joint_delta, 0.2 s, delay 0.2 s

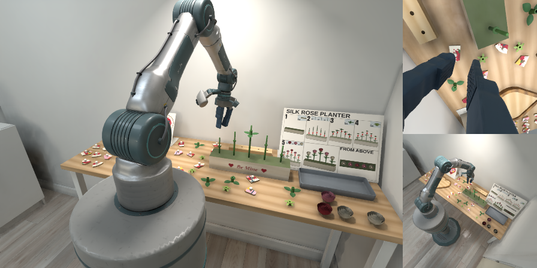R joints 11 43 89 7 55 -66, 613 -91 187, -9 11 -99, -77 63 14, 23. Torso joints 255. Base. Camera -380 -281 600, 87 25 -41, 27 -96 -2

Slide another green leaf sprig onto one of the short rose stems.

R428595414544476598500 B500500500
